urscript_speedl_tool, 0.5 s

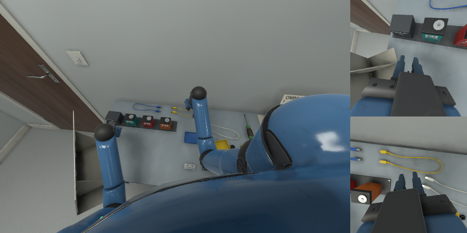R 103 663 506, -5 94 32, 98 -1 18, 23. L -354 645 338, -30 82 49, 93 37 -4, 23. Base. Head -22 56. Camera 1581, 0 83 55, 100 0 0

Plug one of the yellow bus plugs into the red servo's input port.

speedl(in_tool([0.079, -0.120, 0.066, 0.04, 0.02, -1.34]), a=5) # right
rq_move(193) # right
speedl(in_tool([0.059, 0.192, -0.137, -0.85, -0.13, -0.89]), a=5) # left
rq_move(193) # left
set_base([0.000, 0.000, 0.000])
set_head([0.00, 0.00])
